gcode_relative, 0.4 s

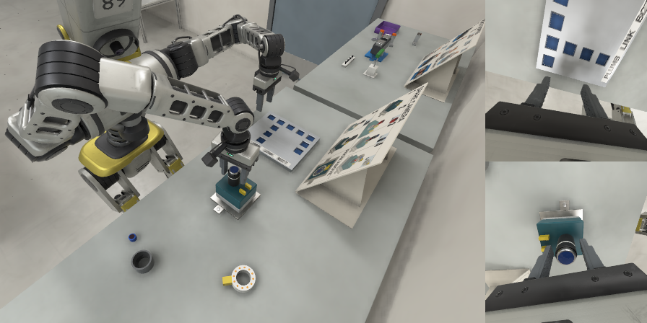R 397 41 107, 0 0 -100, -99 -10 0, 50. L 293 369 107, 0 0 -100, 0 -100 0, 58. Base. Camera 637 -310 665, -34 55 -76, 82 57 5

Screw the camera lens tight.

T1 G91 G1 X0.0 Y0.0 Z0.0 A0.0 B0.0 C8.9 S51.3
